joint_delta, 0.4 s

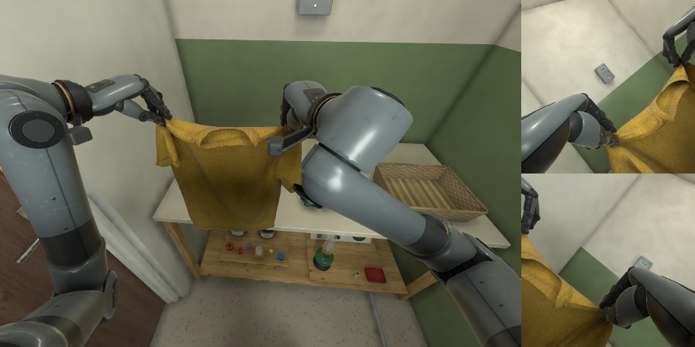R joints 48 33 -37 138 10 -93 53, 522 -10 1278, 55 16 -82, 79 22 58, 0, tips 16 39 124, 24 50 125, 6 51 125, -13 48 121. L joints 23 26 22 141 50 -92 4, 519 265 1279, 52 -23 -82, -75 33 -57, 0, tips 15 -40 125, 24 -54 126, 6 -52 126, -13 -47 121. Torso joints 731. Base. Head 6 43. Camera 135 8 1490, 73 7 -68, 10 -99 0

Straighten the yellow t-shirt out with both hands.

R500500500501500499500501t505531486i498482491m500491495r500501500 L500500501501500500500500t506465484i498521491m500512494r499499500 E500501
